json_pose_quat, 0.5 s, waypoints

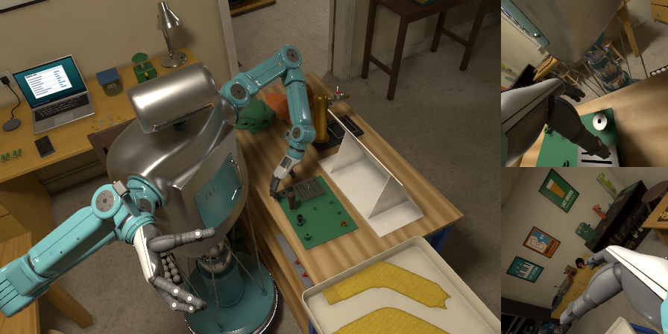R 408 -357 641, 93 37 0, 35 -89 -29, 96, tips 15 -12 123, 21 106 124, 4 106 125. L 203 260 72, 0 -1 -100, 21 98 -1, 96, tips 15 12 123, 24 -105 124, 6 -106 125. Base. Camera 695 -556 1223, -42 54 -73, 85 51 -11
{"right": {"position": [0.408, -0.357, 0.641], "rotation": [0.234, -0.706, -0.029, -0.668], "gripper": 0.096, "thumb": [0.015, -0.012, 0.123], "index": [0.021, 0.106, 0.124], "middle": [0.004, 0.106, 0.125]}, "left": {"position": [0.203, 0.260, 0.072], "rotation": [0.001, -0.108, -0.994, 0.004], "gripper": 0.096, "thumb": [0.015, 0.012, 0.123], "index": [0.024, -0.105, 0.124], "middle": [0.006, -0.106, 0.125]}, "base": [0.000, 0.000, 0.000]}

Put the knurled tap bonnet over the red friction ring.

{"left": {"position": [0.204, 0.261, 0.062], "rotation": [-0.001, -0.108, -0.994, 0.002], "gripper": 0.078, "thumb": [0.015, -0.002, 0.124], "index": [0.024, -0.089, 0.125], "middle": [0.006, -0.093, 0.125]}}
